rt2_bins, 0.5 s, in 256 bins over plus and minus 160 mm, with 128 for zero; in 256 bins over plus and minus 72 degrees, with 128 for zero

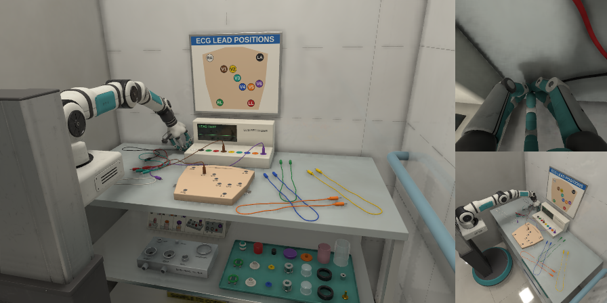R 874 -20 20, 30 -31 -90, 92 34 19, 7, tips 0 -11 144, 13 -5 145, 9 12 146, -5 7 143, -17 -6 148. Base. Camera -584 -601 570, 91 22 -35, 23 -97 -3

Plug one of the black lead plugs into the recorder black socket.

0 118 138 127 128 128 128 255 128 128 128 128 128 128 128 128 128 128 128 128 128 128 128 128 128 128
